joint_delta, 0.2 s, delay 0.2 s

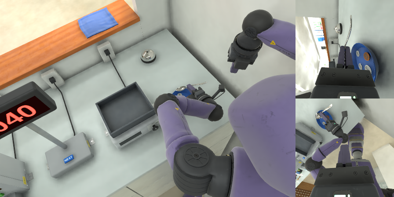R joints 118 -6 -92 58 -68 93 63, 378 94 298, 5 9 -99, 5 -100 -9, 0. L joints 73 35 -116 94 2 -99 39, 440 238 64, 72 64 -26, -22 -16 -96, 2. Torso joints 405. Camera -67 166 827, 46 27 -85, 27 -95 -15

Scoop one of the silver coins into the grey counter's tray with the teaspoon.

L522541532549548540481498
